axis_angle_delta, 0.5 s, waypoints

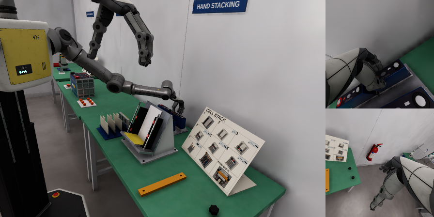R 696 -304 625, 0 0 -100, 100 0 0, 104, tips 9 -10 133, 25 112 135, 7 113 135, -11 113 131. L 716 615 122, -1 0 -100, -66 -75 1, 39, tips 14 -23 134, 25 -78 136, 7 -78 135, -12 -79 131. Base. Camera 886 -698 682, -20 91 -38, 97 24 7

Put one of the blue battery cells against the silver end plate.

right position: 0.0 -0.1 0.0
left position: 0.1 0.0 -2.9; rotation: -0.17 -0.95 -0.27 0.6; gripper: 5.1; thumb: -0.1 0.6 0.0; index: 0.0 -0.6 0.0; middle: 0.0 -0.6 0.0; ring: 0.0 -0.7 0.0
base: 0.0 0.0 0.0
